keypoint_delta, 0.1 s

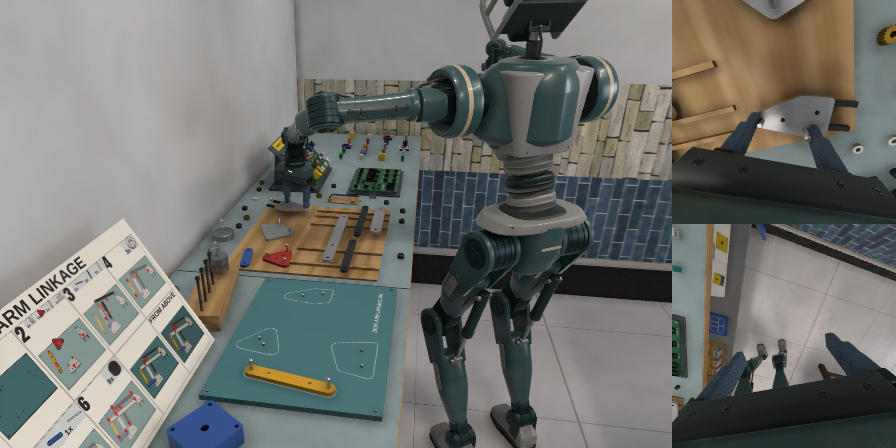R 571 412 1927, 0 100 0, 94 0 34, 110. L -130 612 1497, 0 100 0, -79 0 61, 68. Base. Camera 652, 0 42 91, 100 1 0

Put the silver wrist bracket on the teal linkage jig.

R500500500 L500469500506500495495500504
